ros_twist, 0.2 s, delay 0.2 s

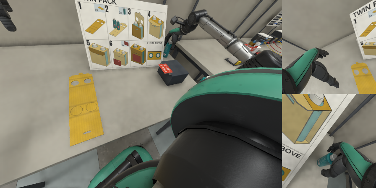R 495 -644 71, 0 0 -100, 89 -45 0, 67, tips 15 5 124, 23 87 125, 6 88 125, -10 40 66, -22 39 60. L 570 -6 245, 0 0 -100, -100 0 0, 96, tips 15 12 123, 21 -106 124, 4 -106 125, -13 -107 122, -28 -104 102. Base. Head -41 43. Camera 166 -55 362, 37 -48 -80, -64 -75 16

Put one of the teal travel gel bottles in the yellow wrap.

right_twist: {linear: {x: 0.000, y: 0.000, z: 0.000}, angular: {x: 0.00, y: 0.00, z: 0.00}}
right_gripper: {position: 0.045}
right_thumb: {thumb_x: 0.000, thumb_y: 0.047, thumb_z: 0.000}
right_index: {index_x: 0.000, index_y: -0.048, index_z: 0.000}
right_middle: {middle_x: 0.000, middle_y: -0.047, middle_z: 0.000}
right_ring: {ring_x: 0.000, ring_y: 0.000, ring_z: 0.000}
right_little: {little_x: 0.000, little_y: 0.000, little_z: 0.000}
left_twist: {linear: {x: 0.000, y: 0.000, z: 0.000}, angular: {x: 0.00, y: 0.00, z: 0.00}}
left_gripper: {position: 0.096}
left_thumb: {thumb_x: 0.000, thumb_y: 0.000, thumb_z: 0.000}
left_index: {index_x: 0.000, index_y: 0.000, index_z: 0.000}
left_middle: {middle_x: 0.000, middle_y: 0.000, middle_z: 0.000}
left_ring: {ring_x: 0.000, ring_y: 0.000, ring_z: 0.000}
left_little: {little_x: 0.000, little_y: 0.000, little_z: 0.000}
cmd_vel: {linear: {x: 0.000, y: 0.000}, angular: {z: 0.00}}
head: {pan: 0.00, tilt: 0.00}
